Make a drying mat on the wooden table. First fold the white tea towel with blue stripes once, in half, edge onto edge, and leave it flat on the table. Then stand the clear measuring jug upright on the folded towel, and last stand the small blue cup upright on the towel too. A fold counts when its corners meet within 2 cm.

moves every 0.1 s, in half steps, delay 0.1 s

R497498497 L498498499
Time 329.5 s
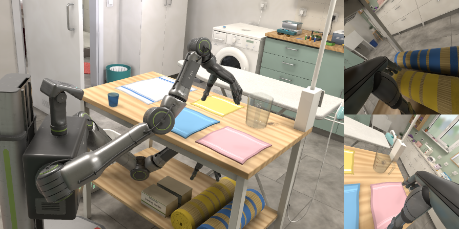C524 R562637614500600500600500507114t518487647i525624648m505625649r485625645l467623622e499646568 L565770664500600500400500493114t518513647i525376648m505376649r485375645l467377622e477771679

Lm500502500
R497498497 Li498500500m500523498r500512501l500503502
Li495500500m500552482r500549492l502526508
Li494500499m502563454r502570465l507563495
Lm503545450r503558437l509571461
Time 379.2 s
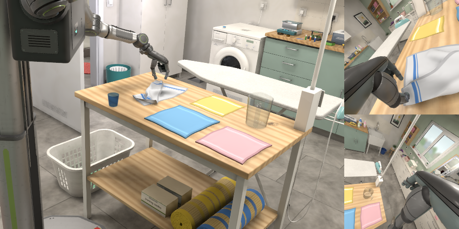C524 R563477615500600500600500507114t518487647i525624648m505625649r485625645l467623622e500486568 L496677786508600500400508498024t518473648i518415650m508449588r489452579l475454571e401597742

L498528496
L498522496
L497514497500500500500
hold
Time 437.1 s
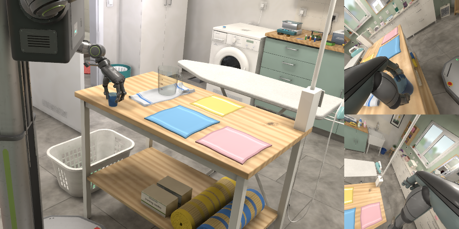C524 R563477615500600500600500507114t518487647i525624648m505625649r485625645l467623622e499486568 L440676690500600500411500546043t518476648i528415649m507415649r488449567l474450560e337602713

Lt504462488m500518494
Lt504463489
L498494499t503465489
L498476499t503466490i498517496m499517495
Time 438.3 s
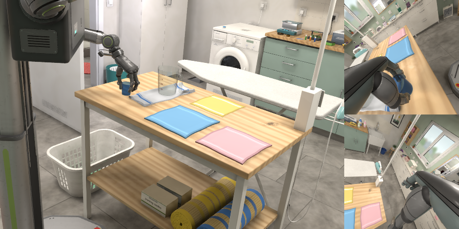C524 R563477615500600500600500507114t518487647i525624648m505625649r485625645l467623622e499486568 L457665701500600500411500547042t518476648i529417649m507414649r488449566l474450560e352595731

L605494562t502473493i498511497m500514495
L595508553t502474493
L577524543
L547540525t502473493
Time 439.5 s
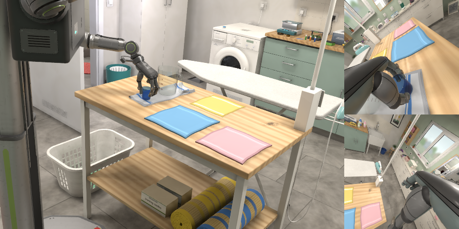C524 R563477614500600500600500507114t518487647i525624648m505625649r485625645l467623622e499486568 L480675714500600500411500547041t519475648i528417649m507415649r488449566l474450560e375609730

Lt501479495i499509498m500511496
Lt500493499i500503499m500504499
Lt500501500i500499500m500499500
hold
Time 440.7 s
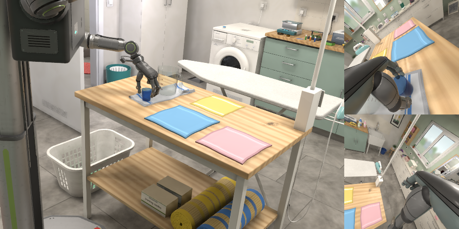C524 R563477615500600500600500507114t518487647i525624648m505625649r485625645l467623622e499486568 L480675714500600500411500546071t518489648i528400649m507400649r488452573l475453566e375609730

Lm500496500r500499504l500500504
Lr500500503
hold
Ll501500502
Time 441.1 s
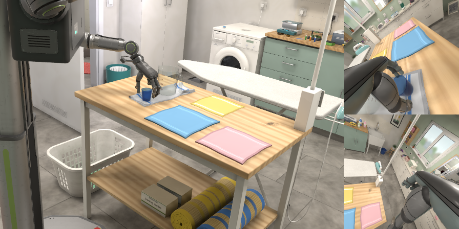C524 R563477615500600500600500507114t518487647i525624648m505625649r485625645l467623622e499486568 L480675714500600500411500546080t517493648i528395649m507395649r488452578l474453570e375609730

hold
hold
hold
hold
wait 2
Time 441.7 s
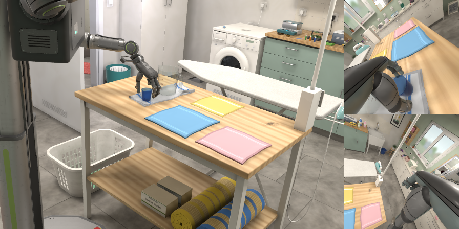C524 R563477615500600500600500507114t518487647i525624648m505625649r485625645l467623622e499486568 L480675714500600500411500546080t517493648i528395649m507395649r488452578l475453571e375609730

L498494499
L500474497
L500450497
L498426499500498500500
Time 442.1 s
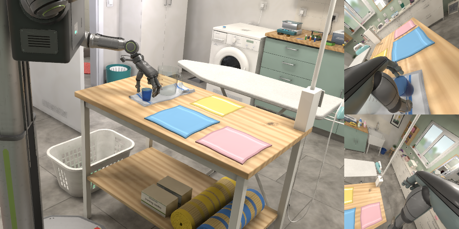C524 R563477615500600500600500507114t518487647i525624648m505625649r485625645l467623622e499486568 L480671714500600500411500546080t517493648i528395649m507395649r488452578l475453571e375606732

L497410500498494499500
L496402502500482494500
L495400503499470492500
L495406503499460492500
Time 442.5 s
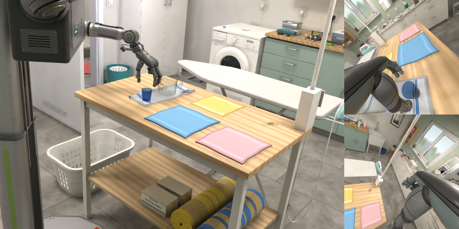C524 R563477615500600500600500507114t518487647i525624648m505625649r485625645l467623622e499486568 L480655715502600500407502538080t517493648i528395649m507395649r488452578l475453571e373591742

L496412505499458489500
L498418506499458489500
L499420510499458489500
L503424515499456489500
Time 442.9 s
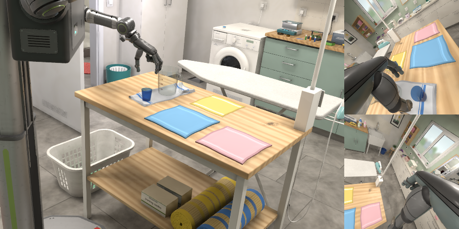C524 R563477614500600500600500507114t518487647i525624648m505625649r485625645l467623622e499486568 L480642716507600501402507516080t517493648i528395649m507395649r488452578l475453571e371578748

L506428524500456487500
L509434532502456489500
L514438539502456489500
L516440543501454490500
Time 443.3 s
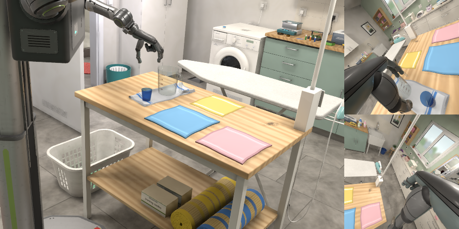C524 R563477615500600500600500507114t518487647i525624648m505625649r485625645l467623622e499486568 L482629722514599504402514486080t517493648i528395649m507395649r488452578l475453571e374558755

L516442543499456489500
L514450539501462490500
L511462530502470491500
L506476518502480494500
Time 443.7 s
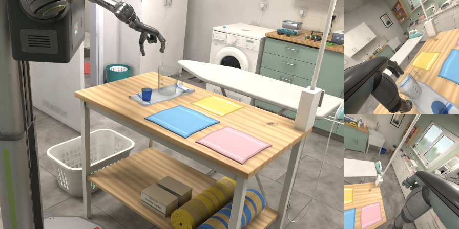C524 R563477615500600500600500507114t518487647i525624648m505625649r485625645l467623622e499486568 L486620729518598507409520464080t517493648i528395649m507395649r488452578l475453571e379548757

hold
hold
L497496497
hold
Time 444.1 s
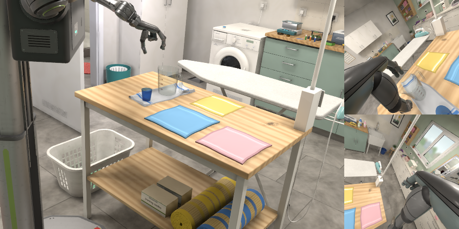C524 R563477615500600500600500507114t518487647i525624648m505625649r485625645l467623622e499486568 L486619730519598509411521460080t517493648i528395649m507395649r488452578l475453571e379548757

hold
hold
hold
hold
hold
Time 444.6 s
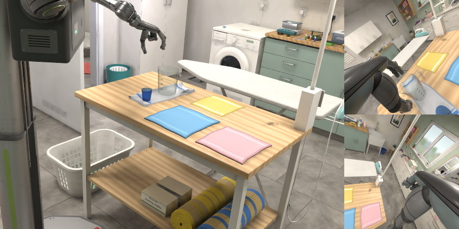C524 R563477615500600500600500507114t518487647i525624648m505625649r485625645l467623622e499486568 L486619730519598509411521460080t517493648i528395649m507395649r488452578l475453571e379549757

hold
hold
hold
hold
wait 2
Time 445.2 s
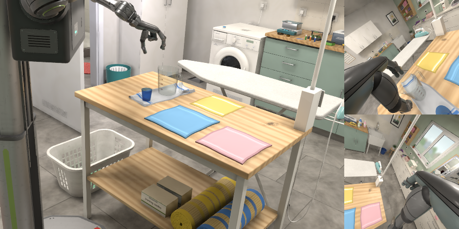C524 R563477615500600500600500507114t518487647i525624648m505625649r485625645l467623622e499486568 L486619730519598509411521460080t517493648i528395649m507395649r488452578l475453571e379549757

hold
hold
hold
hold
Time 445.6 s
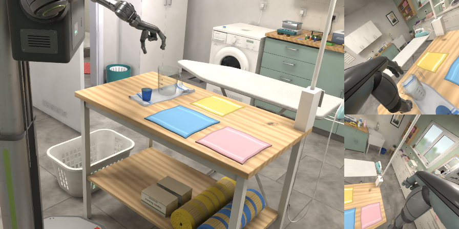C524 R563477615500600500600500507114t518487647i525624648m505625649r485625645l467623622e499486568 L486619730519598509411521460080t517493648i528395649m507395649r488452578l475453571e379549757

done
